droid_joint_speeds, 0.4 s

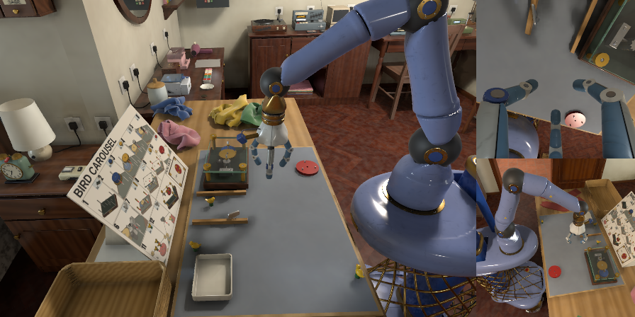R joints 26 16 19 111 -6 53 95, 465 -68 136, 1 0 -100, -16 -99 -1, 64, tips 0 -40 147, 34 20 147, -34 20 147. Torso joints 515. Base. Camera 557 602 648, 0 -81 -58, -100 2 -3

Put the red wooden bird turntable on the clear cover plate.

[0.49, -0.30, -0.17, 0.51, 0.12, -0.24, -1.03, 0.48, 0.000, -0.013, 0.000, 0.013, 0.006, 0.000, -0.013, 0.006, 0.000, 0.000, 0.000, 0.000, 0.000]
